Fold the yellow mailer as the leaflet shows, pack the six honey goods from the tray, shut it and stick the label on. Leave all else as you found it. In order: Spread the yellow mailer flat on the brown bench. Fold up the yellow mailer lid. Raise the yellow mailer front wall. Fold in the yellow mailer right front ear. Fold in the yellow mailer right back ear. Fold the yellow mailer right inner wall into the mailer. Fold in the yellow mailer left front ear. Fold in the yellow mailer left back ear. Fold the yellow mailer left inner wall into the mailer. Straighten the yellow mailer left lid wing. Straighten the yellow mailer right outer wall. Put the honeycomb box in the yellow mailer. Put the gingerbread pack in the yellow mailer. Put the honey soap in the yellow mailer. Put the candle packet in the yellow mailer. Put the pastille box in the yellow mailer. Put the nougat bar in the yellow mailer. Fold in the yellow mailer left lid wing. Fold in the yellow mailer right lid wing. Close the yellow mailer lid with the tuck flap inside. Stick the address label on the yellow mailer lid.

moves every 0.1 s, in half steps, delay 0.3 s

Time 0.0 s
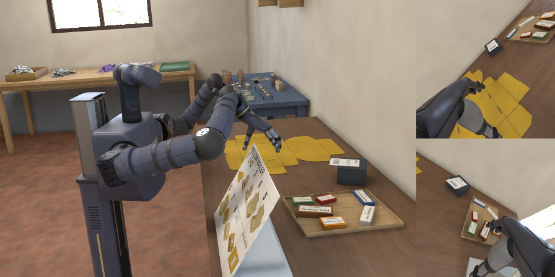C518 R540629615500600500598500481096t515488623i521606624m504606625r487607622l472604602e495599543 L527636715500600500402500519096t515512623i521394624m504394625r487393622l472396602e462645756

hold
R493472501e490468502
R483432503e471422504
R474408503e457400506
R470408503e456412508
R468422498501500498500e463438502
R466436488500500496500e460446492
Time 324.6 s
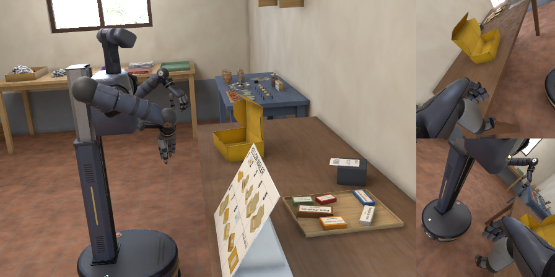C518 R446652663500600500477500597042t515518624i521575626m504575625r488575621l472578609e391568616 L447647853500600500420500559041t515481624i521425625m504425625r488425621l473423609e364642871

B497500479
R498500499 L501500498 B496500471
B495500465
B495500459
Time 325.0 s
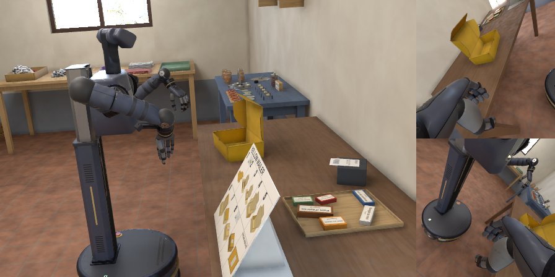C518 R443652661500600499480501598042t515518624i521575626m504575625r488575621l472578609e385568616 L450647851500600500422500562041t515481624i521425625m504425625r488425621l473423609e367642871

R498500499 B494500453
B492500447
B491500442
R498498499 L498498499 B491501436
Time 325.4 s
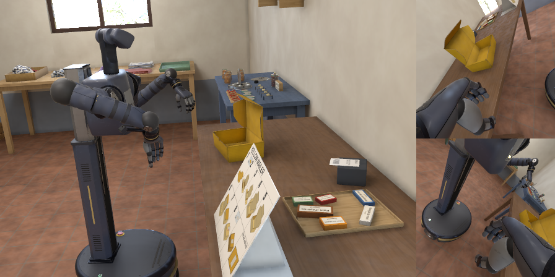C518 R429652653500600500492500600042t515518624i521575626m504575625r488575621l472578609e367568615 L459647841500600500430500571041t515481624i521425625m504425625r488425621l473423609e380642871

B491501431
L501500498 B490501428
B490501426
R497500501 B489501422
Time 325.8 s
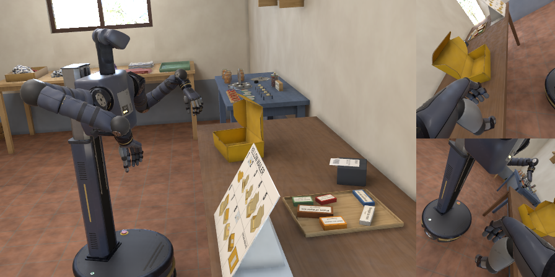C518 R403652643500600500514500599042t515518624i521575626m504575625r488575621l472578609e337568619 L473647820500600500447500585041t515481624i521425625m504425625r488425621l473423609e399642868

B489501419
L500500500 B489501417
B488501416
B488501416
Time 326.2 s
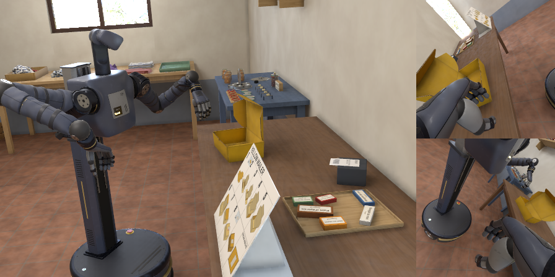C518 R376652639500600500534500594042t515518624i521575626m504575625r488575621l472578609e304568631 L481647798500600500465500594041t515481624i521425625m504425625r488425621l473423609e422642859

B488501416
B489501416
B489501417
B489501419
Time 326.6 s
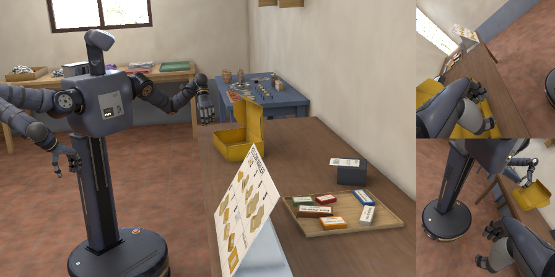C518 R343652643500600500557500582042t515518624i521575626m504575625r488575621l472578609e271568653 L485647769500600500490500600041t515481624i521425625m504425625r488425621l473423609e443642843

B489501422
B489501425
B490501428
B491501432
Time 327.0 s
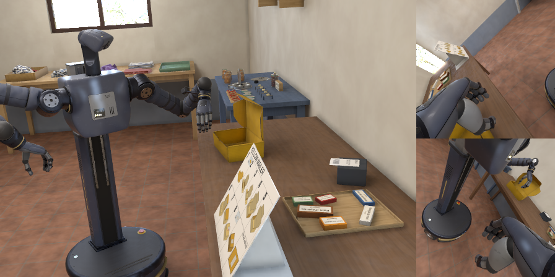C518 R313652653500600500575500566042t515518624i521575626m504575625r488575621l472578609e246568681 L482647741500600500515500599041t515481624i521425625m504425625r488425621l473423609e459642823

B491501437
R501500498 B492501442
B493501447
B494501453
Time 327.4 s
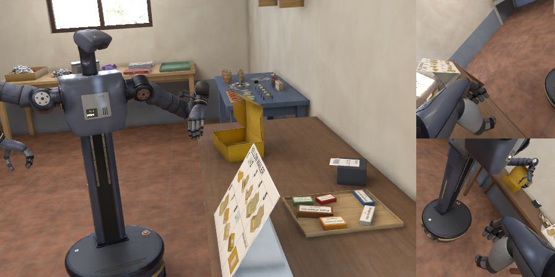C518 R291652668500600500587500549042t515518624i521575626m504575625r488575621l472578609e231568709 L474647719500600500535500594041t515481624i521425625m504425625r488425621l473423609e468642804

L502500501 B494501459
B495501466
R502500501 B496501472
R503500499 B497501479
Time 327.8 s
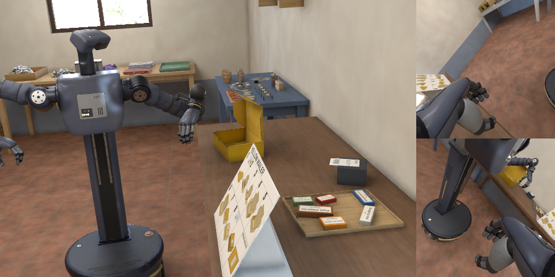C518 R277652680500600500593500536042t515518624i521575626m504575625r488575621l472578609e223568730 L466647705500600500548500588041t515481624i521425625m504425625r488425621l473423609e473642790

B498501486
L502500501 B500501494
B505501498
B514501500
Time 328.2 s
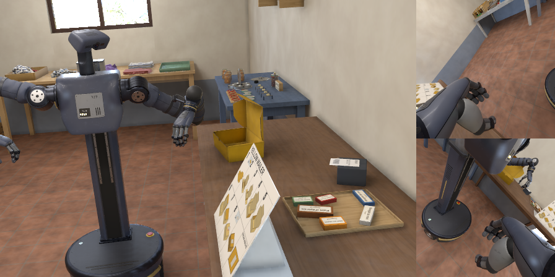C518 R272652687500600500595500530042t515518624i521575626m504575625r488575621l472578609e221568740 L461647699500600500554500584041t515481624i521425625m504425625r488425621l473423609e474642783

B526500498
B538500495
B549500494
L500502496 B557500496
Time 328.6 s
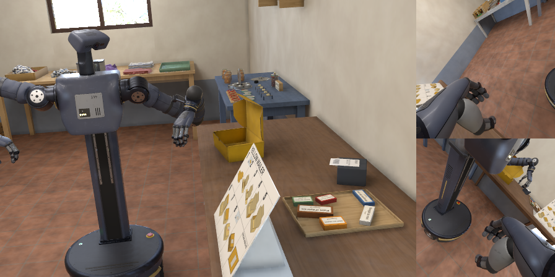C518 R273652682500600499595501530042t515518624i521575626m504575625r488575621l472578609e222568733 L463647695500600499553500585041t515481624i521425625m504425625r488425621l473423609e474642779

B562500495
R501500498 B564499496
B564499496
B561499497
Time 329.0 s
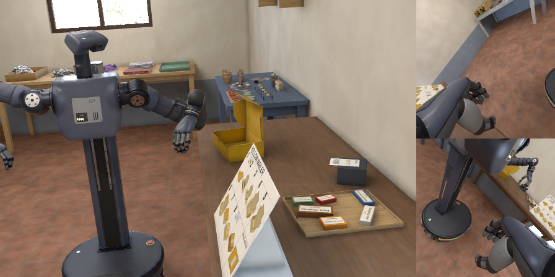C518 R276652658500600500595500530042t515518624i521575626m504575625r488575621l472578609e225568710 L466647671500600500553500585041t515481624i521425625m504425625r488425621l473423609e477642755

B555499498
B548499499
B538499500
B526499501
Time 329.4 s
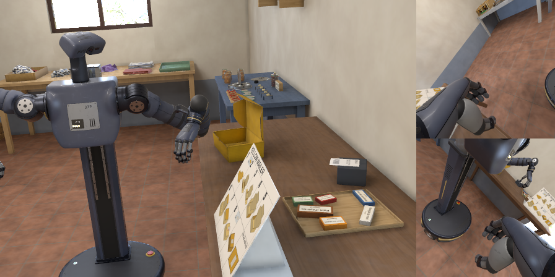C518 R279652632500600500596500530042t515518624i521575626m504575625r488575621l472578609e228568685 L469648644500600500554500584041t515481624i521425625m504425625r488425621l473423609e481642728

B513499501
B506499504
B507499511
B513500520
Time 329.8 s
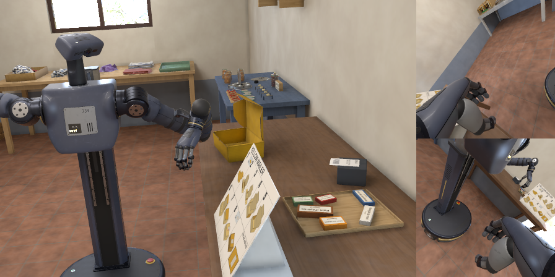C518 R280652620500600500596500529042t515518624i521575626m504575625r488575621l472578609e230568673 L470648631500600500554500584041t515481624i521425625m504425625r488425621l473423609e483642716

B521500529
R503502493 L503502495 B528500537
B534501545
R501500498 B540501554
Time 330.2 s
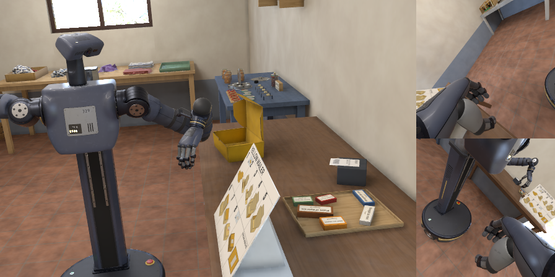C518 R285652611500600500594500534042t515518624i521575626m504575625r488575621l472578609e232568661 L474647632500600500550500587041t515481624i521425625m504425625r488425621l473423609e482642716

L502502501 B546502559
B551503565
R504500497 B555503571
B558504574
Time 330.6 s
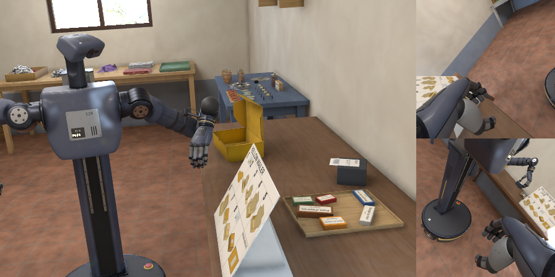C518 R302652584500600500588500548042t515518624i521575626m504575625r488575621l472578609e243568626 L486647634500600500536500593041t515481624i521425625m504425625r488425621l473423609e482642718

L501500503 B561504578
B564505581
R503500499 B565505582
L503502499 B565505583
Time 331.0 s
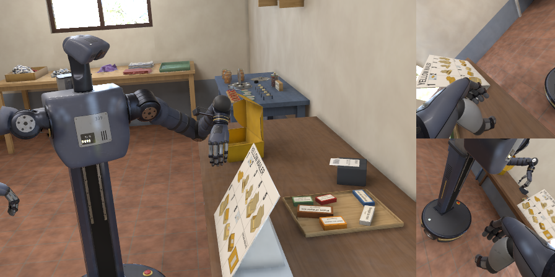C518 R335652550500600500575500566042t515518624i521575626m504575625r488575621l472578609e267568577 L503647639500600500515500599041t515481624i521425625m504425625r488425621l473423609e480643720

B565505581
B564505580
B561505578
B558505574
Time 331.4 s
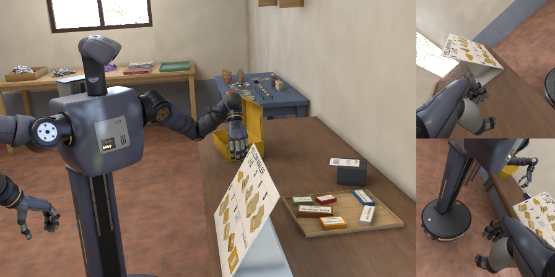C518 R380652520500600500557500582042t515518624i521575626m504575625r488575621l472578609e307569530 L521647648500600500490500600041t515481624i521425625m504425625r488425621l473423609e478643721

B555504569
B552504562
B547503557
L500500500 B541503550
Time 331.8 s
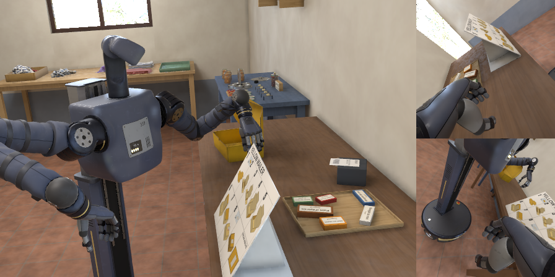C518 R426652505500600500536500593042t515518624i521575626m504575625r488575621l472578609e353569498 L534647661500600500468500595041t515481624i521425625m504425625r488425621l473423609e476643723

B535502543
R495498502 B529502535
B522501526
L498498499 B515501518
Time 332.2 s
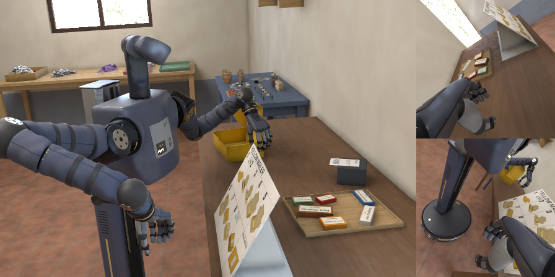C518 R460652500500600500521500598042t515518624i521575626m504575625r488575621l472578609e389569481 L542647671500600500453500588041t515481624i521425625m504425625r488425621l473423609e474643723

B508501510
R496498500
hold
hold
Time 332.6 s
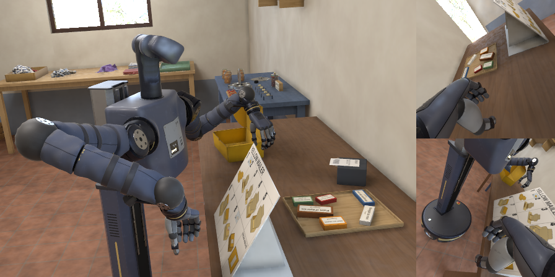C518 R473652499500600500515500599042t515518624i521575626m504575625r488575621l472578609e403568477 L545647675500600500448500585041t515481624i521425625m504425625r488425621l473423609e475642723

hold
hold
hold
L500500500
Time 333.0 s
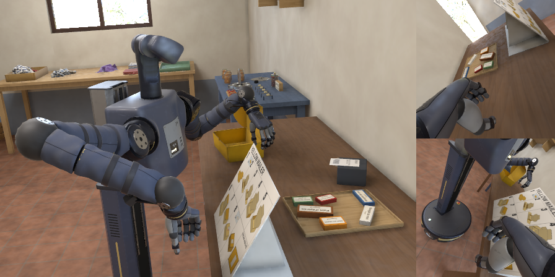C518 R473652499500600500515500599042t515518624i521575626m504575625r488575621l472578609e403568477 L545647675500600500448500585041t515481624i521425625m504425625r488425621l473423609e475642723

hold
hold
L534504476499488502500t500509500i500491500m500491500r500491500l500491500 B500500500
L567508453497478501500t500517500i500483500m500483500r500483500l500487499
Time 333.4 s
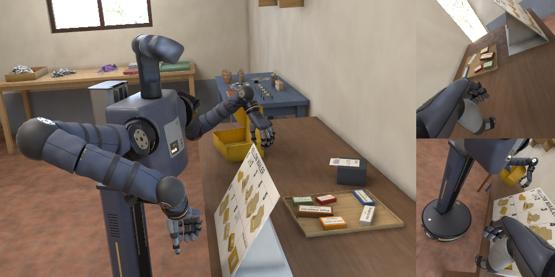C518 R473652499500600500515500599042t515518624i521575626m504575625r488575621l472578609e403568477 L545647675500600500448500585041t515481624i521425625m504425625r488425621l473423609e474642723

L579510443497474501500t500524500i500476500m500477500r500478500l500482496
L574512440496472503500t500519500i500481500m501481500l500487496
L569510436496472503500r500489500
L564510433496472500500t500504500r500494500l500495498
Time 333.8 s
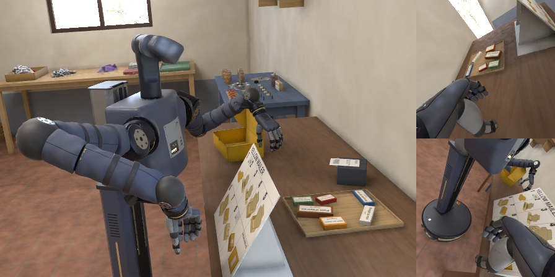C518 R473652499500600500515500599042t515518624i521575626m504575625r488575621l472578609e403568477 L556649667499600499437500578073t515497624i521408626m503409626r488409622l473409608e484637726

L557510439496474498500m500499500l500496498
L546510447496478498500e559468489
L543510448496478500500e560528464
L543510439495474502500e565566440
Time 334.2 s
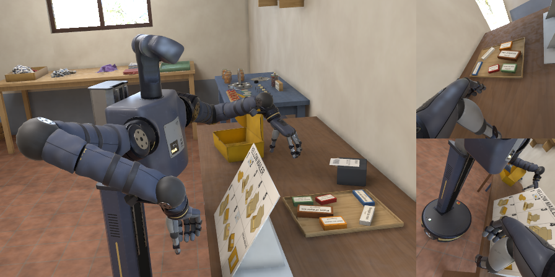C518 R473652499500600499515501599042t515518624i521575626m504575625r488575621l472578609e403568477 L569651654497600497423500564096t515509624i521398625m504398625r487398622l472400604e499622728

L543510430496474500500
L537510424498476499500
L531510422497478501500
L529508418496480500500
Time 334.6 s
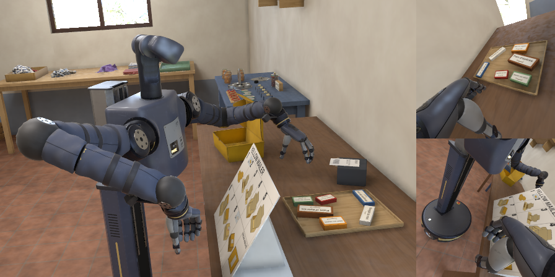C518 R473652499500600499515501599042t515518624i521575626m504575625r488575621l472578609e403568477 L578654641497600494413500549095t515508624i521398625m504398625r487397622l472398604e513632717

L528508416496480498500
L527508413496480498500
L523508411496480498500
L519508409496480500500
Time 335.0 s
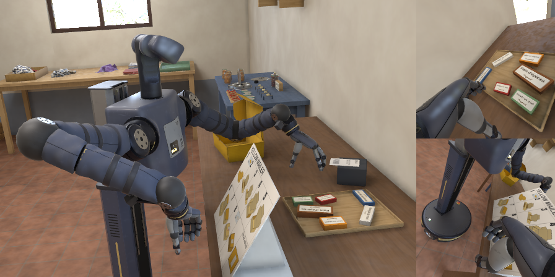C518 R473652499500600499515501599042t515518624i521575626m504575625r488575621l472578609e403568477 L585656624497600491406500535095t515508624i521398625m504398625r487397622l472398604e525642699

L515508409496480500500
L512510410496480498500
L511512410496480498500
L510516411494482499500
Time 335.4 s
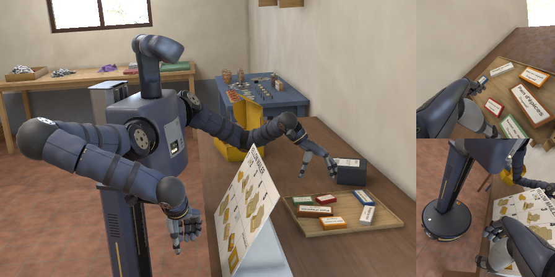C518 R473652499500600499515501599042t515518624i521575626m504575625r488575621l472578609e403568477 L590658604498599488402501520095t515508624i521398625m504398625r487397622l472398604e533647679

L510518411496482500500
L508520406496484498500
L504526404497486496500
L503534412498488499500
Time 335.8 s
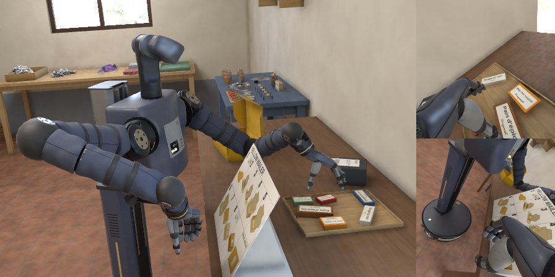C518 R473652499500600499515501599042t515518624i521575626m504575625r488575621l472578609e403568477 L592661584500599485400501506095t515508624i521398625m504398625r487397622l472398604e536649660

L502546432498490499500e492502443
L502562463497494496500e487512476
L501568489499496497500
L499554502
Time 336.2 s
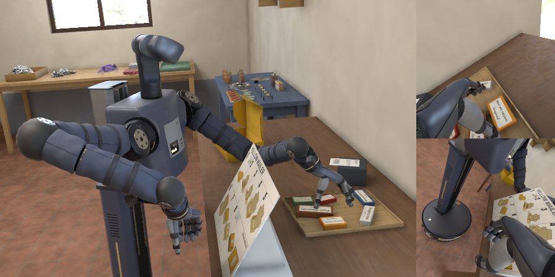C518 R473652499500600500515500599042t515518624i521575626m504575625r488575621l472578609e403568477 L593668566503599484400502497095t515508624i521398625m504398625r487397622l472398604e535649643

L499532502
hold
hold
L499500502
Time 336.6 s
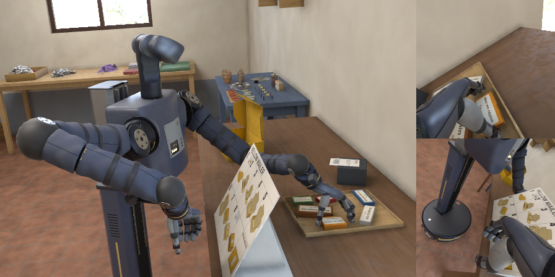C518 R473652499500600500515500599042t515518624i521575626m504575625r488575621l472578609e403568477 L593680564504599483400503495095t515508624i521398625m504398625r487397622l472398604e532652642

hold
hold
Lt500497500i500502500m500502500r500502500l500502501
Lt500495500i500505500m500505500r500504500l500504502
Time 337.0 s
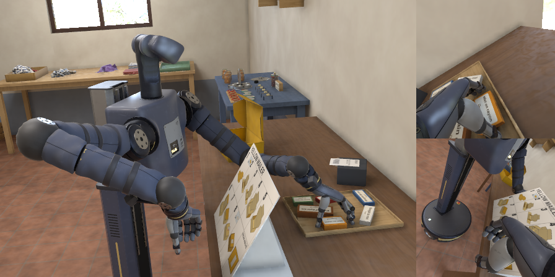C518 R473652499500600500515500599042t515518624i521575626m504575625r488575621l472578609e403568477 L593680564504599483400503495095t515508624i521398625m504398625r487397622l472398604e532653643

Lt500495500r500504500
Lt500495500i500504500m500505500r500505500l500501501
Lt500495500i500504500m500505500r500505500l500501501
Lt500495500i500504500m500505500r500505500l500502501
Lt500495500i500504500m500505500r500505500l500504502
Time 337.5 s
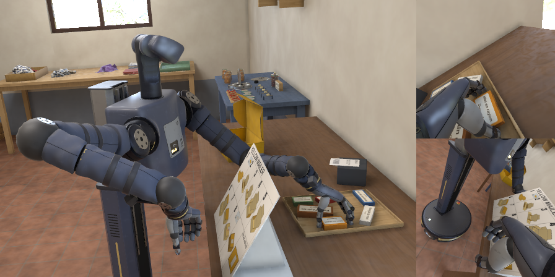C518 R473652499500600500515500599042t515518624i521575626m504575625r488575621l472578609e403568477 L593680564504599483400503495085t515503624i521403626m504402625r488401622l472402605e532653643

Lt500495500i500504500m500505500r500505500
Lt500495500i500504500m500505500r500505500l500504502
Lt499500500i500504500m499500500r500505500l500504502
Lt500496500i500501500m500501500l500506502
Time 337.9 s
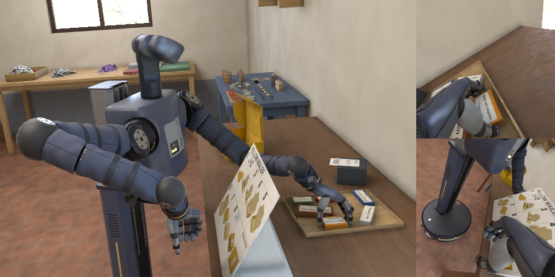C518 R473652499500600500515500599042t515518624i521575626m504575625r488575621l472578609e403568477 L593680564504599483400503495073t515497624i521409626m504409625r488408622l472405607e532653643

Lt500487500i500504500m500502499r500501500
Lt501478499i500507500m500505499r500501500
Lt500477499i500509500r500502500
Lt500477499i500512500m500508500l500499499
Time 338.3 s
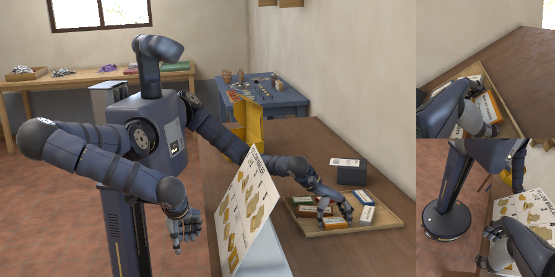C518 R473652499500600500515500599042t515518624i521575626m504575625r488575621l472578609e403568477 L593680564504599483400503495073t515498624i521410625m504410625r488411622l473412609e532653643

Ll499500499
Ll499499499
Ll499498499
hold
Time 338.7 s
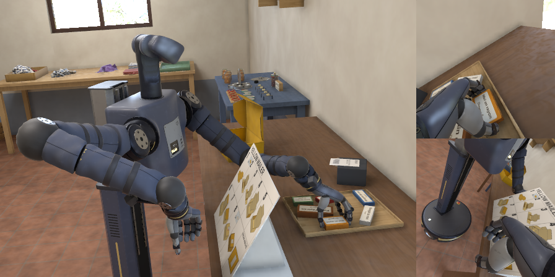C518 R473652499500600500515500599042t515518624i521575626m504575625r488575621l472578609e403568477 L593680564504599483400503495070t516495624i521410625m504410625r487410622l473416611e532653643

hold
L500490500
L500476500
L498458504
L499446511500502500500
L500444536500504500500
